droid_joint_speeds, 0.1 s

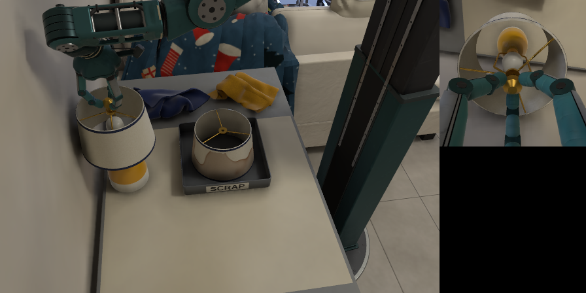R joints 0 56 37 -37 -110 -69, 612 -61 302, 0 0 -100, 49 87 0, 20, tips 0 -18 152, 15 9 152, -16 9 153. Torso joints 844. Base. Camera 545 673 921, -18 -64 -75, -96 27 0

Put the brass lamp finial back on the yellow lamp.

[0.00, -0.02, 0.06, -0.01, -0.03, -0.02, 0.97, 0.000, -0.021, 0.012, 0.039, 0.009, 0.020, -0.051, -0.009, 0.021, 0.000, 0.000, 0.000, 0.00]
